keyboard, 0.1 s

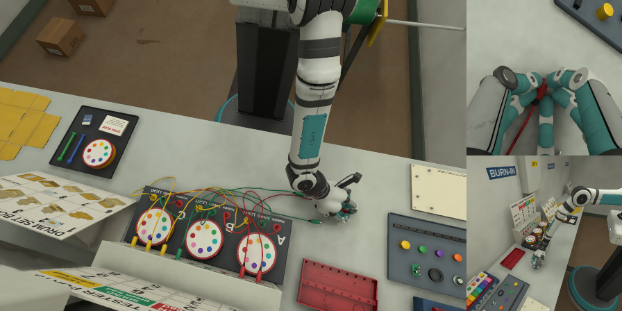R 311 798 142, 66 71 -25, -54 22 -82, 18, tips 0 -17 146, 16 -5 146, 10 14 146, -7 15 146, -15 -8 146. Base. Camera 819, -5 92 39, 100 6 0

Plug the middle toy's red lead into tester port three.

> r6 s1 x17 thumb 0 4 -1 index -5 1 -2 middle -4 -5 -2 ring 3 -4 -2 little 5 2 -3
